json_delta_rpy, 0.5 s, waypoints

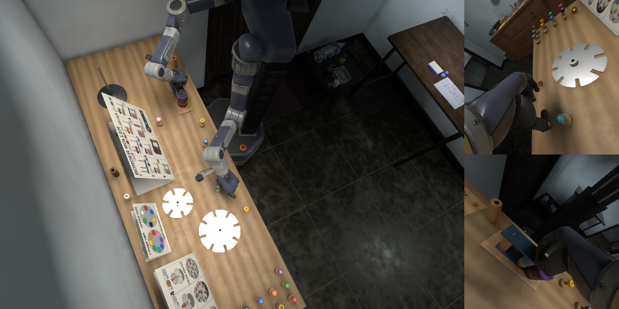R 369 100 137, 0 -1 -100, -83 -56 0, 15, tips 13 33 123, 23 61 125, 7 64 125, -10 41 58, -21 40 53. L 153 650 111, 0 0 -100, 64 -77 0, 28, tips 16 -17 107, 16 -77 108, 6 -43 74, -10 -40 66, -21 -39 59. Base. Camera 303 948 1393, -14 -34 -93, -99 6 13

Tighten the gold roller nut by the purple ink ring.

{"right": {"position": {"x": 0.0, "y": 0.4, "z": 0.5}, "rotation": {"roll": 0.4, "pitch": 0.0, "yaw": -8.3}, "grip": 0.00, "thumb": {"thumb_x": 6.2, "thumb_y": 26.8, "thumb_z": -10.9}, "index": {"index_x": -2.4, "index_y": -13.5, "index_z": -4.9}, "middle": {"middle_x": -1.1, "middle_y": -16.1, "middle_z": -7.0}, "ring": {"ring_x": 0.0, "ring_y": 1.5, "ring_z": -2.2}, "little": {"little_x": -0.1, "little_y": 1.4, "little_z": -1.7}}, "left": {"position": {"x": -0.3, "y": 0.5, "z": -0.2}, "thumb": {"thumb_x": 0.0, "thumb_y": -0.1, "thumb_z": 0.0}, "index": {"index_x": -0.1, "index_y": 0.0, "index_z": -0.9}, "middle": {"middle_x": 0.0, "middle_y": 0.0, "middle_z": 0.1}, "ring": {"ring_x": -0.1, "ring_y": 0.0, "ring_z": -0.1}, "little": {"little_x": 0.1, "little_y": 0.8, "little_z": 0.5}}}
